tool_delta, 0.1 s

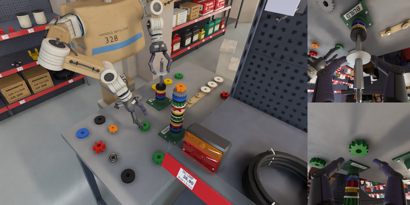R -46 694 691, 49 87 -8, 16 0 99, 69, tips 0 -43 146, 0 42 147. L 44 537 893, 15 87 -47, 95 1 31, 55, tips 0 36 146, 0 -36 146. Base. Camera 754, 0 65 76, 100 -1 0

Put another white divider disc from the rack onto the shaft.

R500500500500500500501t500500500i500500500 L514499523500500500485t500491498i500513497
